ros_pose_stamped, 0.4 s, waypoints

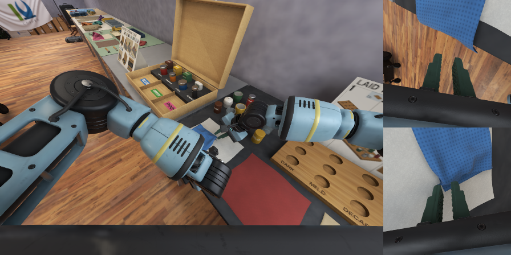R 555 -126 850, 28 41 -87, 68 55 48, 14. L 397 41 853, 47 44 -76, -59 -48 -64, 18. Base. Head 0 49. Camera 187 0 1321, 66 0 -75, 0 -100 0
right_pose: {position: {x: 0.5552, y: -0.1260, z: 0.8496}, orientation: {x: 0.400, y: 0.880, z: 0.254, w: 0.042}}
right_gripper: {position: 0.0141}
left_pose: {position: {x: 0.3972, y: 0.0410, z: 0.8528}, orientation: {x: -0.851, y: 0.397, z: -0.126, w: 0.320}}
left_gripper: {position: 0.0180}
base: {forward: 0.0000, left: 0.0000, turn_left: 0.000}
head: {pan: 0.002, tilt: 0.851}

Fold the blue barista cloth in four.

right_pose: {position: {x: 0.5506, y: -0.1333, z: 0.8657}, orientation: {x: 0.400, y: 0.880, z: 0.253, w: 0.041}}
left_pose: {position: {x: 0.3890, y: 0.0326, z: 0.8655}, orientation: {x: -0.851, y: 0.397, z: -0.126, w: 0.320}}
left_gripper: {position: 0.0210}
base: {forward: 0.0000, left: 0.0002, turn_left: 0.000}
